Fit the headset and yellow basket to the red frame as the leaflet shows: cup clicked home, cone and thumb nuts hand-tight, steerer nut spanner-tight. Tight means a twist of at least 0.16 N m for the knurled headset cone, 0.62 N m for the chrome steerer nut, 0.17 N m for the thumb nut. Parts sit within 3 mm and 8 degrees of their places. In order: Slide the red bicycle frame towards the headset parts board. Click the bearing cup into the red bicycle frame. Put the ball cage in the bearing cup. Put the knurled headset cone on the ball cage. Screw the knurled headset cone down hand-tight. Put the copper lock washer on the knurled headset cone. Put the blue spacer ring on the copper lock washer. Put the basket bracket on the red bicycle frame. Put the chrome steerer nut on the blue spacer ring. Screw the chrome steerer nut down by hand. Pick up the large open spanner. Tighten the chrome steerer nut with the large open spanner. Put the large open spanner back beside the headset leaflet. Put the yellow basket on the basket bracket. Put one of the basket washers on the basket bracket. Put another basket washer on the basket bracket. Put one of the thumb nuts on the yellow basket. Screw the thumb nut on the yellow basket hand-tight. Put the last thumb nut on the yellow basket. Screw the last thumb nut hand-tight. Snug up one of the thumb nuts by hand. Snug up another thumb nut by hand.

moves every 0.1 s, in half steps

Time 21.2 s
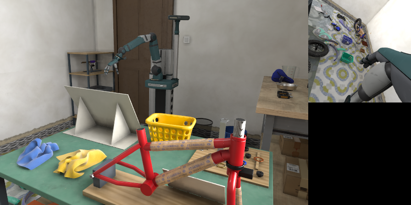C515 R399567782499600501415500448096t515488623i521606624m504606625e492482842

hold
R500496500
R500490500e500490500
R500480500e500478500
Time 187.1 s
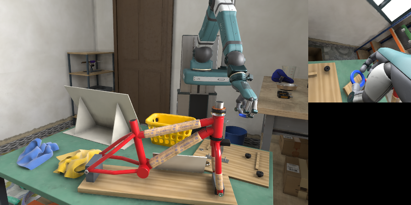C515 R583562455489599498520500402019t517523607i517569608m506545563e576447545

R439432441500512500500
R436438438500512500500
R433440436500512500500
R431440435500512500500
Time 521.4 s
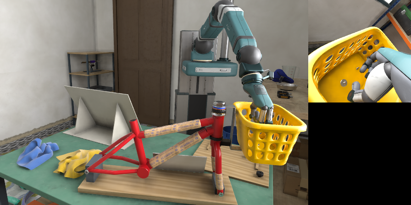C515 R582558423500600510504510401015t518526607i517568608m506543574e574459523

R476400521500504500500
R462412535498506500500
R445434550496508501500
R432462563496512501500
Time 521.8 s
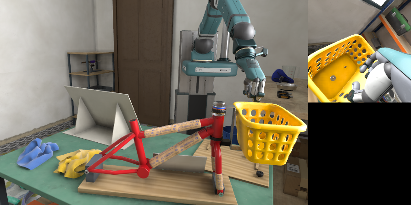C515 R575540430500600507500507400015t518526607i517568608m506543574e571444532

R423490569496514501500
R421512572496514501500
R423528569496514501500
R424540567496516501500
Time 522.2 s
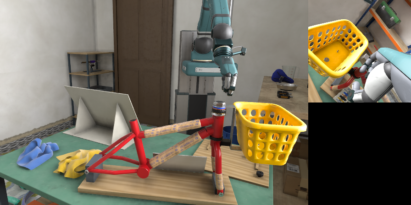C515 R559541444500600504490504401015t518526607i517568608m506543574e566434541

R428552564498516500500
R433562559498514500500
R441576551496512501500
R452586543496510501500
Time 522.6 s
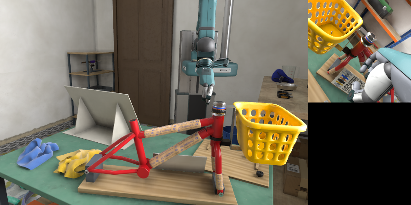C515 R546554456501600501479501402015t518526607i517568608m506543574e560435542

R462596533498508502500
R472600522
R484604513500502500500
R491606506500502500500
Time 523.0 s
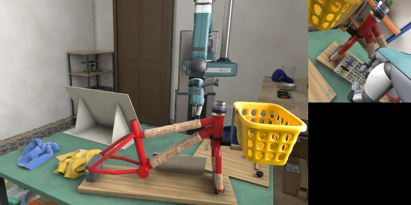C515 R540575462500600500475500403015t518526607i517568608m506543574e555446533

R496608503
R498606502
R500602500498500500500
R498594500
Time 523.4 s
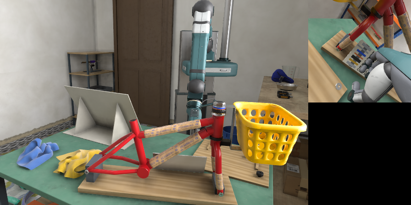C515 R540597462500600500475500403015t518526607i517568608m506543574e552463523

R500576500
R500552500
R500526500
hold
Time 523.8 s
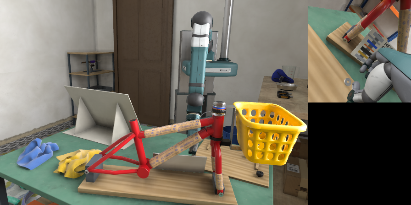C515 R540609462500600500475500403015t518526607i517568608m506543574e551474520

hold
R500500500
R500514498
R499528496
